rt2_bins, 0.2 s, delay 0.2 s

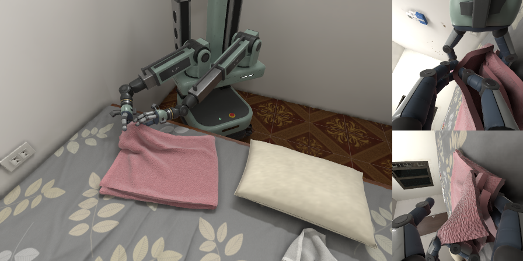R 362 -660 86, 93 -20 -31, -30 6 -95, 88, tips 0 -53 146, 12 52 147, -12 52 147. L 352 -601 121, 20 -97 15, -22 -19 -96, 0, tips 0 5 144, 12 -4 148, -12 -6 147. Camera 1068 -612 775, -63 28 -73, 39 92 1

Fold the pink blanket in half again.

0 128 128 128 128 128 128 77 128 128 128 128 128 128 128 128 128 131 126 129 123 141 125 255 128 128 128 128 128 128 128 128 128
